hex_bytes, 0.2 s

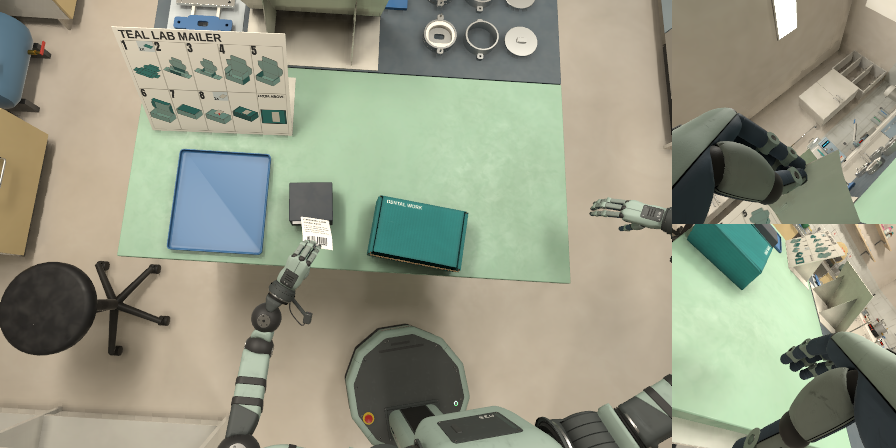R 715 963 186, -15 99 8, -88 -17 45, 79, tips 13 -7 104, 18 83 105, 3 86 105, -11 86 103. L -35 930 109, 46 48 74, -24 87 -42, 0, tips 13 -33 104, 18 -41 105, 3 -42 105, -10 -39 101. Base. Camera 1964, 1 98 18, 100 -1 0

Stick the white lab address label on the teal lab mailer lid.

952A3A8B683E7F695F3DC8028528017FF7A88008007A18008017A48019AC73191183284A797FFF800800800800800800800800800800800800800800800
